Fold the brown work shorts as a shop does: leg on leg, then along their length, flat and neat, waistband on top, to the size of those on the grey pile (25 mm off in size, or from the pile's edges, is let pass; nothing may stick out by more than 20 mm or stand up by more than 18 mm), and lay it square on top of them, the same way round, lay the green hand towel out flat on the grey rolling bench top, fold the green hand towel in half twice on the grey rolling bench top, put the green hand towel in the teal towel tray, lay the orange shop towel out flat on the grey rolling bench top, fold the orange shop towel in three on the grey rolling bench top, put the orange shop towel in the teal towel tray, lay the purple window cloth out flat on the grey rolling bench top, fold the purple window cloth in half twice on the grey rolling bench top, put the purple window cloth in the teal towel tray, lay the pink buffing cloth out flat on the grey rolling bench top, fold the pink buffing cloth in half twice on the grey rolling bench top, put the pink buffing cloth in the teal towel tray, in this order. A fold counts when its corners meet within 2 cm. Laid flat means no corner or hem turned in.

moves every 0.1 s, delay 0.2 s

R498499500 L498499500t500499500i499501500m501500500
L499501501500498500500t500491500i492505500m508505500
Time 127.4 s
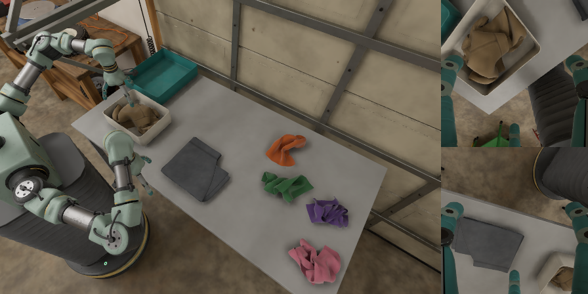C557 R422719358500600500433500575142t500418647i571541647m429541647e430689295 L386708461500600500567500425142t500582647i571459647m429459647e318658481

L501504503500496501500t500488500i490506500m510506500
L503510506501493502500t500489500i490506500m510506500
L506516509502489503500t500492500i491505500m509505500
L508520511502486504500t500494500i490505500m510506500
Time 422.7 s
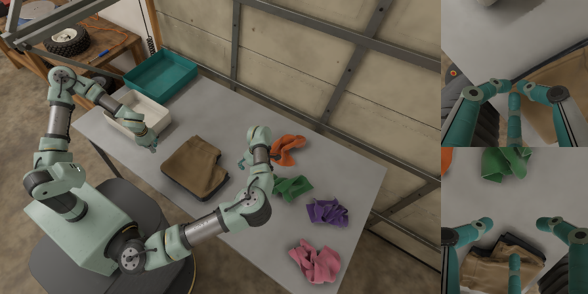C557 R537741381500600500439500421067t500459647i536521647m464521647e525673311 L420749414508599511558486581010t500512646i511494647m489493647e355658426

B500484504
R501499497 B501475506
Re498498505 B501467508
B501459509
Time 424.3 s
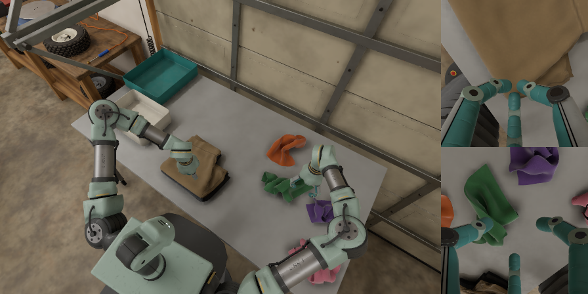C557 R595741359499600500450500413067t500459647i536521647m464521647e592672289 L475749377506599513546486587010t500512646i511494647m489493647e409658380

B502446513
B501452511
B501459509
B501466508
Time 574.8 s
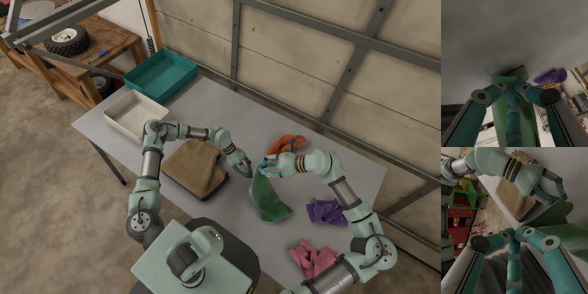C557 R542709366430565531551575458001t500493648i506505647m491505649e610689285 L535763386558571459558500581001t500508649i507495649m494494649e436698395

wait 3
R503499498499502501500 L498495500
R507499497497504501500 L496492501
R512499495495508502500 L494486503500501500500
R516499493493511503500 L493482503
R519500492491513504500 L492476505
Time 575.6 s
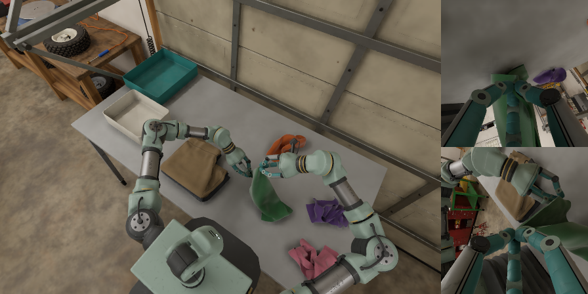C557 R545709366431565532548574454001t500493648i506505647m491505649e611689283 L534761387558571459558500581001t500508649i507495649m494494649e434697395

R521500491489514504500 L492473505t500486493
R520499492489515504500 L493471505
R520498492489515504500 L494471504500500501500
R519497494489515504500 L497470503
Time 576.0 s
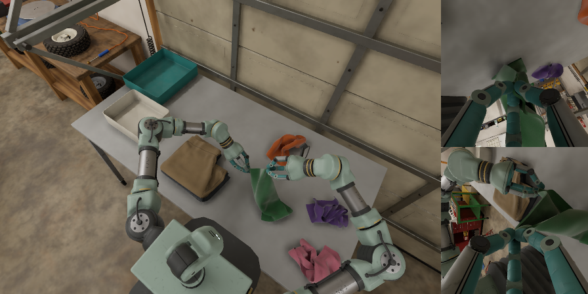C557 R551709364433565535537570439001t500493648i506505647m491505649e613689279 L531754389557571458559500581001t500508649i506495649m493494649e432693395

R519496495489515504500 L499468503e504481499
R520494496489515504500 L501468503501500501500
R521492497490515504500 L503466503502500501500
R521491498490515504500 L504466503502500501500
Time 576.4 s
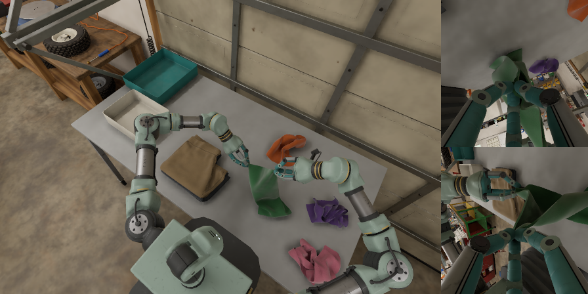C557 R559708362437567539518561423001t500493648i506505647m491505649e615686273 L530742391557571459559500581001t500508649i506495649m493494649e430685394

R520488499489515504500 L505464503502500501500
R520486500489515505500 L504464504
R520484501489515505500 L504464505502500501500
R520484502490515505500 L504464506
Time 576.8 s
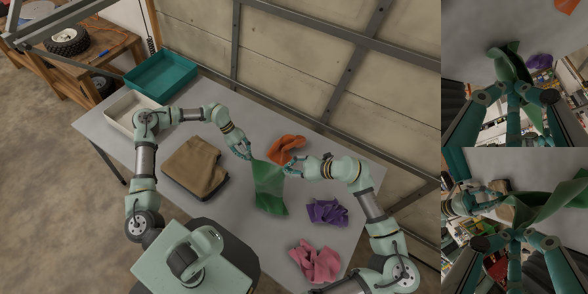C557 R567705362441570541499550414001t500493648i506505647m491506649e616682271 L532729393556573460559499581001t500508649i506495649m493494649e432678393

R518483502490515504500 L505464506502499501500
R517484503491515504500 L505464506502499500500
R515484504492515503500 L506463506503499499500
R515484505494514503500 L506463506504499498500
